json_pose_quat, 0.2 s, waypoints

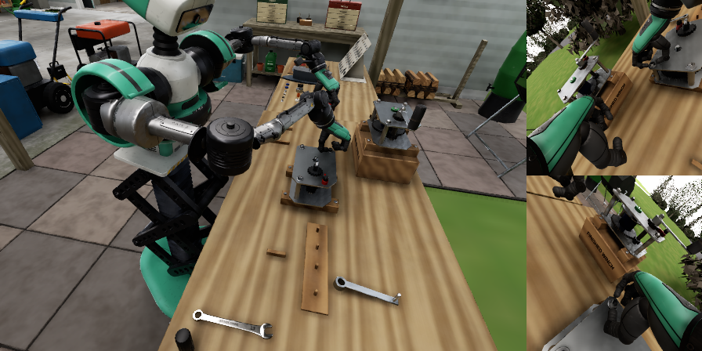R 522 164 960, 0 0 -100, 82 57 0, 11, tips 17 29 106, 19 66 107, 6 44 76, -10 41 68, -21 40 61. L 445 375 1023, 0 0 -100, -94 34 0, 21, tips 17 -22 107, 17 -72 108, 6 -44 74, -10 -40 66, -22 -39 59. Base. Camera 547 -632 1447, -24 74 -62, 94 35 5
{"right": {"position": [0.522, 0.164, 0.960], "rotation": [0.001, 0.463, 0.886, -0.002], "gripper": 0.011, "thumb": [0.017, 0.029, 0.106], "index": [0.019, 0.066, 0.107], "middle": [0.006, 0.044, 0.076], "ring": [-0.010, 0.041, 0.068], "little": [-0.021, 0.040, 0.061]}, "left": {"position": [0.445, 0.375, 1.023], "rotation": [0.001, -0.573, 0.820, -0.001], "gripper": 0.021, "thumb": [0.017, -0.022, 0.107], "index": [0.017, -0.072, 0.108], "middle": [0.006, -0.044, 0.074], "ring": [-0.010, -0.040, 0.066], "little": [-0.022, -0.039, 0.059]}, "base": [0.000, 0.000, 0.000]}

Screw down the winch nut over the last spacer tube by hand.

{"right": {"position": [0.522, 0.164, 0.961], "gripper": 0.008, "thumb": [0.005, 0.031, 0.106], "index": [0.030, 0.062, 0.107], "middle": [0.006, 0.044, 0.075], "ring": [-0.010, 0.041, 0.067]}, "left": {"index": [0.016, -0.072, 0.108], "little": [-0.021, -0.039, 0.059]}}
